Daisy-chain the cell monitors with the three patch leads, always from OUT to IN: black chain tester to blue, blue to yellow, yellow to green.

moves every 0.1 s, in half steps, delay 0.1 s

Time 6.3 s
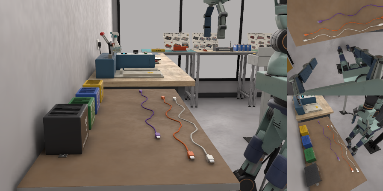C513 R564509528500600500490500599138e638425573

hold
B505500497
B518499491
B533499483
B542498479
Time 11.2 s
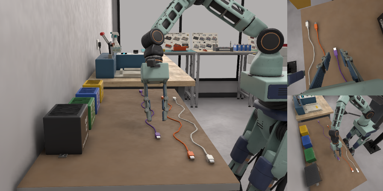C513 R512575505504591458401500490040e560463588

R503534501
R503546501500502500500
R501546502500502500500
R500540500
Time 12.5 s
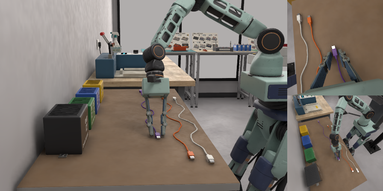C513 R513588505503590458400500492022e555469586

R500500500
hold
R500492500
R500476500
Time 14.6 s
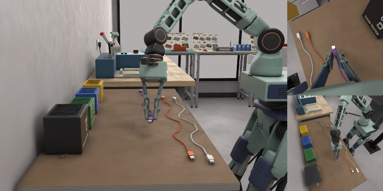C513 R506573502492591458402500518016e562458582

R467496488500538500500
R469496489501538502500
R469498489501536502500
R469500489501536502500
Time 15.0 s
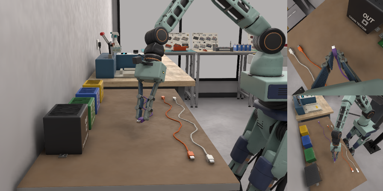C513 R499573500481591462411500545016e565455573

R471500489500538500500
R470500487500538500500
R470500487503536501500
R470500487503536501500
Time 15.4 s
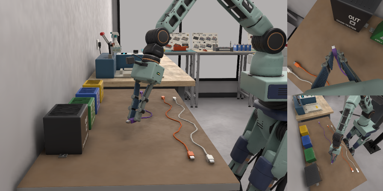C513 R493573498471591469427501568016e567454561

R470498487500538500500
R468498488500538500500
R467502490501538502500
R468506492501536502500
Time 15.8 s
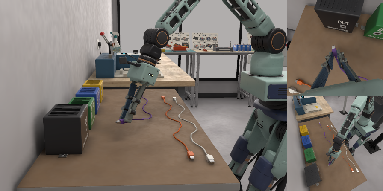C513 R486572495464591478449501586016e571456547

R467506495501536502500
R462510497501536502500
R460514498501534502500
R461518500500532500500
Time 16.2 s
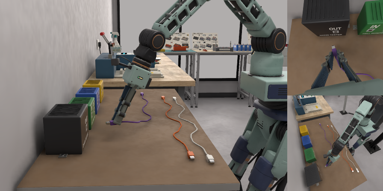C513 R478574494459591489475500597016e572462535

R462516499500526500500
R462510499501516502500
R469504498499510503500
R478502499
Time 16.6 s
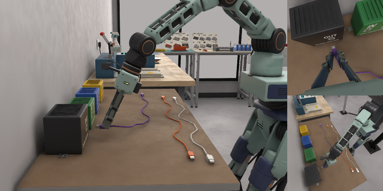C513 R470577493458591498494500600016e569472528

R485500500
R493500499
R497500499
hold
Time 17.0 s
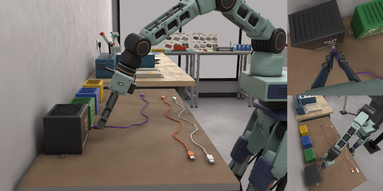C513 R466577493458591498496500600016e567475528

R498500501
hold
hold
hold
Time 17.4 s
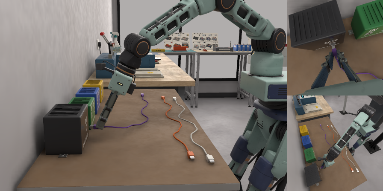C513 R466577493457590498496500600016e567475528

R495500498
R488500497
R486500497
R484500498
R485502500
